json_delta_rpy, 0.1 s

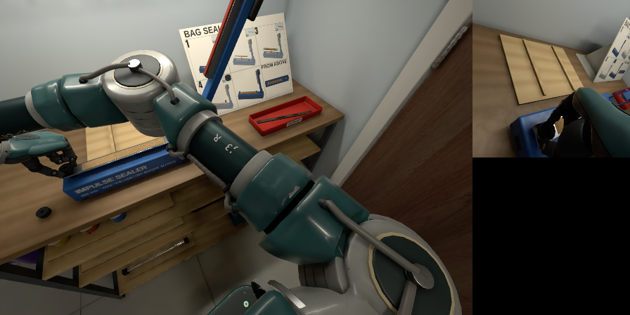R 595 105 96, 0 0 -100, 55 -84 0, 10, tips 14 30 124, 16 64 125, 6 45 63, -10 43 56, -22 41 51. Base. Camera 114 -48 472, 51 -40 -76, -62 -79 0

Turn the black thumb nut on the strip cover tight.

{"arm": {"grip": 0.00, "thumb": {"thumb_x": 0.3, "thumb_y": -1.2, "thumb_z": 0.6}, "index": {"index_x": -0.4, "index_y": 1.6, "index_z": 1.1}}}
